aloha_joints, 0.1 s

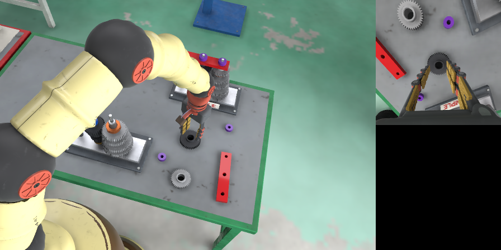R joints 23 29 37 79 0 36 -1, 587 -231 71, -1 1 -100, 37 93 0, 49. Torso joints 280. Base. Camera 31 -310 1007, 53 9 -85, 28 -96 7
[0.396, 0.498, 0.642, 1.379, 0.009, 0.635, -0.022, 0.37, 0.280, 0.000, 0.000, 0.000]

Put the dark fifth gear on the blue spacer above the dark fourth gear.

[0.398, 0.503, 0.645, 1.376, 0.003, 0.624, -0.020, 0.37, 0.280, 0.000, 0.000, 0.000]
